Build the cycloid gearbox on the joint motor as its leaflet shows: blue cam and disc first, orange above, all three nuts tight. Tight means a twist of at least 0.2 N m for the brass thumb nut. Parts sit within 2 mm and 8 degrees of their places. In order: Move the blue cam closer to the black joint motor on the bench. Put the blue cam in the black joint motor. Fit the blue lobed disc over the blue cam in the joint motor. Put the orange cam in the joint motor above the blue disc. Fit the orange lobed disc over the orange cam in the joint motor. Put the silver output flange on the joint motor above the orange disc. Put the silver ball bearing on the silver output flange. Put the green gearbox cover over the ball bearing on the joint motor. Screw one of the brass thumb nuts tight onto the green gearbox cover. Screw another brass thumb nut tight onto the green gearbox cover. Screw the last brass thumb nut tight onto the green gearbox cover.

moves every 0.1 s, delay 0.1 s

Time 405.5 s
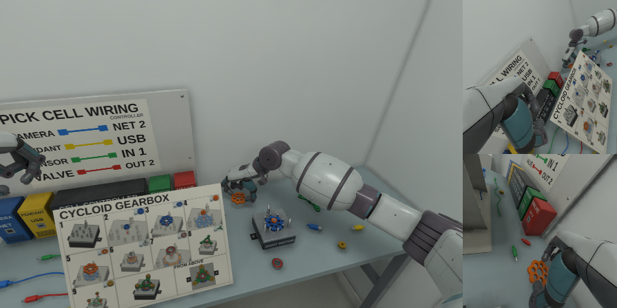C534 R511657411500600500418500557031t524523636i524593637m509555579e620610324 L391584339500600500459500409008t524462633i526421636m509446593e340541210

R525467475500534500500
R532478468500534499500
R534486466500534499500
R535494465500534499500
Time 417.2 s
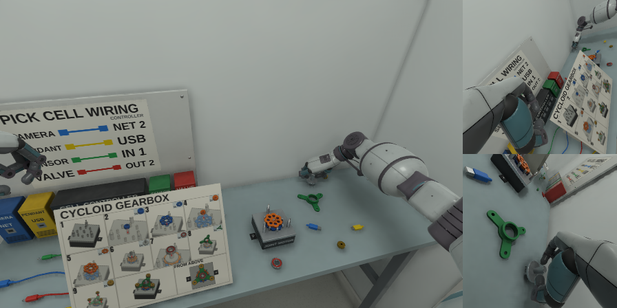C534 R594669451499591542400500496011t524536633i526580635m509555593e627601324 L391585339500600500459500409008t524462633i526421636m509446593e340541210

Ri500495500
Rt500501500i500495500
Rt500502500i500495500
Rt500503500i501495500
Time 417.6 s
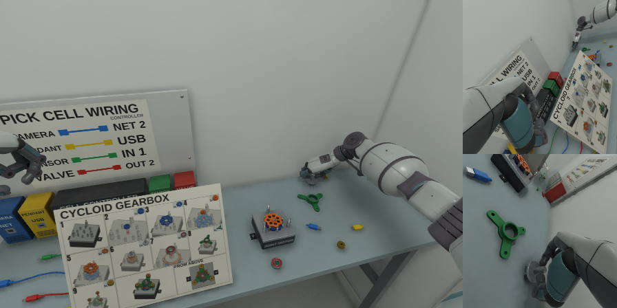C534 R594669451499591542400500496006t524538633i527575635m509555593e627601324 L391585339500600500459500409008t524462633i526421636m509446593e340541210

Rt500504500i501495500
Rt500499500i500499500
Rt500502498i500498498m500500499
Rt501506497i501495497m500499496
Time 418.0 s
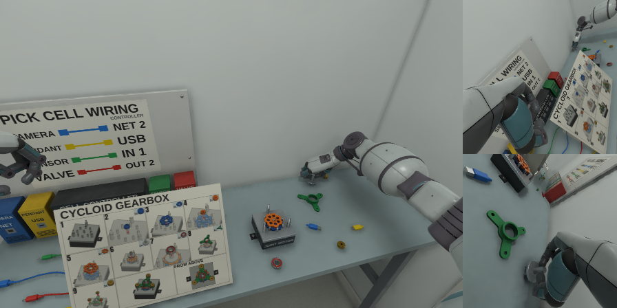C534 R594669451499591542400500497004t524539634i527572636m509555593e627601324 L391585339500600500459500409008t524462633i526421636m509446593e340541211

Rt501509496i501493496
R500500500t501507497i501494497m500500496
Rt501508497i501493497m500500496
Rm500500496
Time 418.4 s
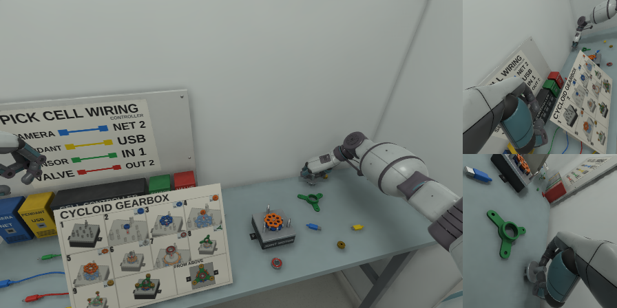C534 R594669451499591542400500496001t524541632i527571634m509554588e627601324 L391585339500600500459500409008t524462633i526421636m509446593e340541210

Rm500500496
Rm500500496
hold
R500496500m500500496
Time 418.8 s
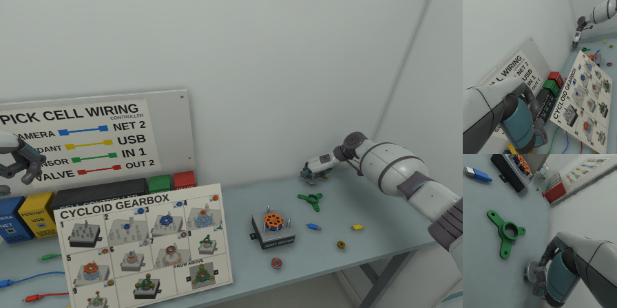C534 R594669451499591542400500497001t524541632i527571635m509554583e627601324 L391585339500600500459500409008t524462633i526421636m509446593e340541210

R500489499e507493499
R499479497500499500500e512489497
R496472493500498501500m500502498e515487495
R488469484500497501500e519486489
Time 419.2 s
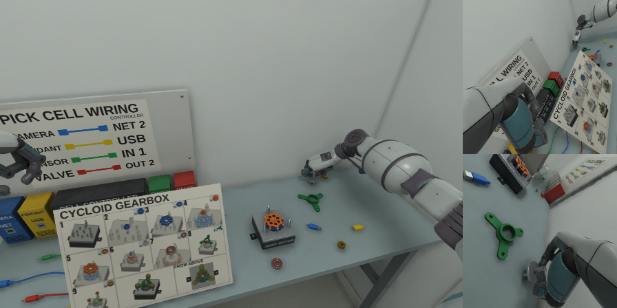C534 R594663450499591542400501496001t524541632i527571635m509554580e632597322 L391584339500600500459500409008t524462633i526421636m509446593e340541210

R479470473500496501500
R472475464500495501500
R469482459499495501500
R467486460499495502500
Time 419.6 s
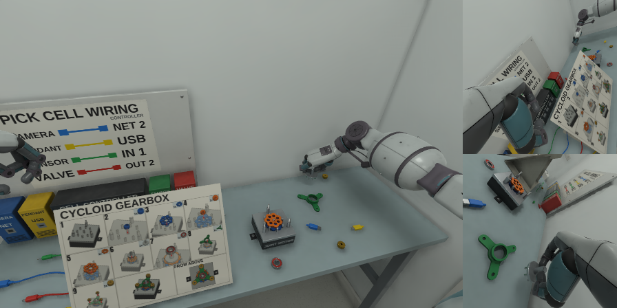C534 R585652439496590543400500491002t524541632i527571635m509556578e642591315 L391585339500600500459500409008t524462633i526421636m509446593e340541211

R467488461499494502500e520482484
R467491461499494502500
R466490461499494501500
R465489461499495502500
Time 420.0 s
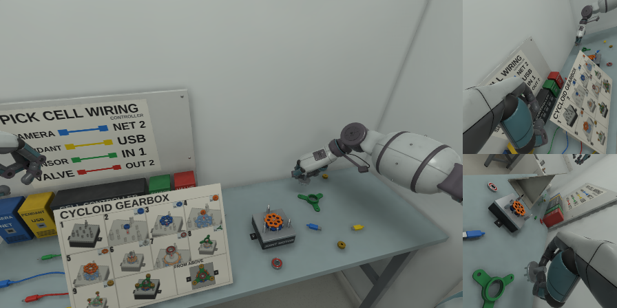C534 R571647423492590542401499484002t524541632i527571635m509556578e650583308 L391585339500600500459500409008t524462633i526421636m509446593e340541210

R467489461499495502500
R468490461499494502500
R467491460499494502500
R466491459499495501500e508481495
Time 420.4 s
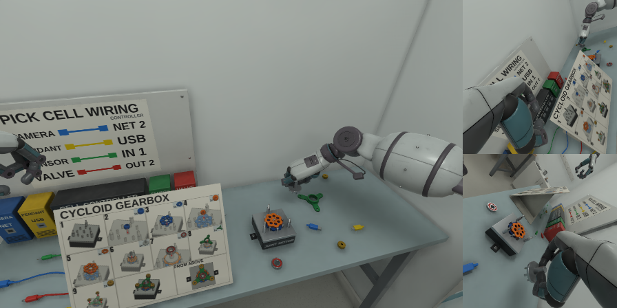C534 R557642407488590541403498476002t524541632i527571635m509556578e654576305 L391584339500600500459500409008t524462633i526421636m509446593e340541210

R466492456499495501500
R468495458500494502500
R471505459499494502500
R478514470499496501500
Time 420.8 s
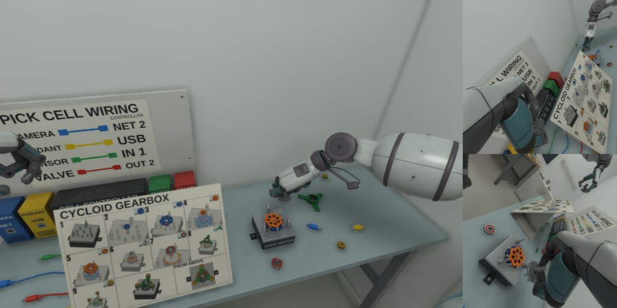C534 R544640390484590540405497470002t524541632i527571635m509556578e656570304 L391585339500600500459500409008t524462633i526421636m509446593e340541211

R486518484499497501500
R493519495
R497515499
R499511500
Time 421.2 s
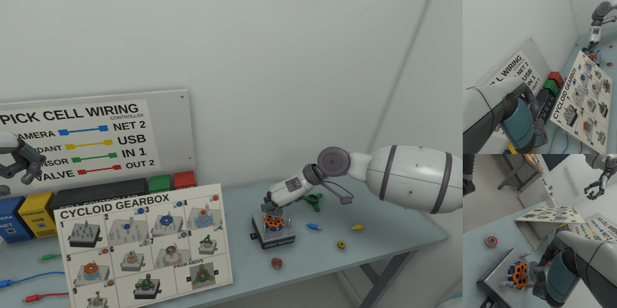C534 R538647383482591538406496466002t524541632i527571635m509556578e655576304 L391585339500600500459500409008t524462633i526421636m509446593e340541210

R500507500
R500505500
hold
hold
